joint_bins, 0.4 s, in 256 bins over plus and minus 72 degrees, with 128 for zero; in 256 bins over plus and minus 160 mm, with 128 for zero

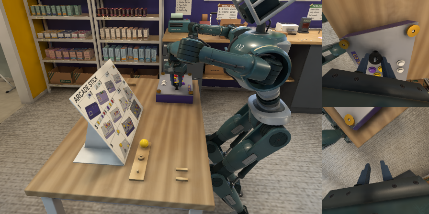R joints 101 95 -90 124 -85 99 -37, 311 -409 122, 0 0 -100, 92 -38 0, 29. L joints 106 11 -106 96 -68 67 -37, 398 -53 91, -9 -19 -98, 91 -42 0, 35. Torso joints 325. Base. Camera 373 1076 572, 9 -87 -49, -100 -10 0

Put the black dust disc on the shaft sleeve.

128 128 128 128 128 128 128 68 129 124 126 127 126 130 131 67 128 128 128 128
